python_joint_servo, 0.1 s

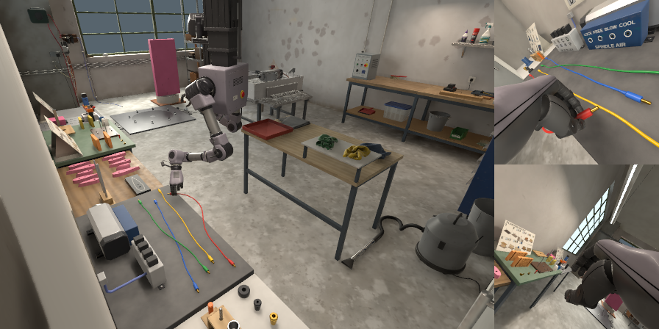R joints 0 2 128 1 -50 0, 538 -275 385, 66 -1 -75, 75 1 66, 37, tips 15 21 125, 23 73 125, 5 73 125, -11 40 66, -27 38 59. L joints -33 4 108 -27 -96 131, 140 396 62, 5 3 -100, 59 -81 0, 8, tips 14 -33 124, 21 -57 125, 5 -56 125, -12 -42 56, -28 -40 52. Torso joints 638. Base. Camera -829 1405 989, 38 -79 -48, -90 -44 1
right.servo_j([-0.003, 0.027, 2.237, 0.010, -0.872, 0.006])
right.gripper.move(0.037)
right.move_thumb(0.015, 0.021, 0.125)
right.move_index(0.023, 0.073, 0.125)
right.move_middle(0.005, 0.073, 0.125)
right.move_ring(-0.011, 0.040, 0.066)
right.move_little(-0.027, 0.038, 0.059)
left.servo_j([-0.571, 0.069, 1.877, -0.475, -1.677, 2.284])
left.gripper.move(0.008)
left.move_thumb(0.014, -0.033, 0.124)
left.move_index(0.021, -0.057, 0.125)
left.move_middle(0.005, -0.056, 0.125)
left.move_ring(-0.012, -0.042, 0.056)
left.move_little(-0.028, -0.040, 0.052)
torso.move(0.638)
base.move(0.000, 0.000, 0.000)

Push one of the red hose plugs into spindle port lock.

right.servo_j([-0.003, 0.027, 2.237, 0.009, -0.871, 0.007])
right.move_thumb(0.015, 0.020, 0.125)
right.move_index(0.022, 0.073, 0.125)
right.move_ring(-0.011, 0.040, 0.067)
left.servo_j([-0.592, 0.254, 1.873, -0.255, -1.719, 2.428])
left.gripper.move(0.000)
left.move_thumb(0.016, -0.053, 0.118)
left.move_index(0.020, -0.047, 0.121)
left.move_middle(0.005, -0.048, 0.121)
left.move_little(-0.027, -0.040, 0.051)
